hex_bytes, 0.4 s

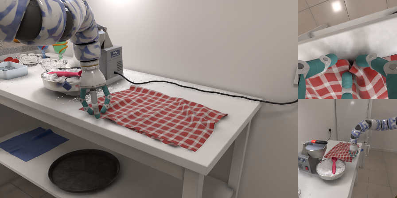R -164 389 869, 13 99 -5, -15 7 99, 31, tips 0 -27 147, 21 12 145, -17 9 146. Camera 406, 1 36 93, 100 -3 0

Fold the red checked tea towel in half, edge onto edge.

7BD7DD80680486E81F6528007C37F988C84C7EA7C4821803
